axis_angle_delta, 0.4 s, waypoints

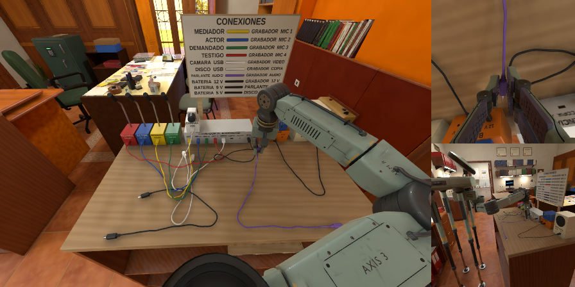R 705 -177 68, 16 -4 -99, 25 97 0, 11. Base. Head 0 41. Camera 240 0 506, 75 0 -66, 0 -100 0

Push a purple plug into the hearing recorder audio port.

position: 4.0 4.8 -1.1; rotation: 0.00 -0.05 1.00 14.3; gripper: 0.7
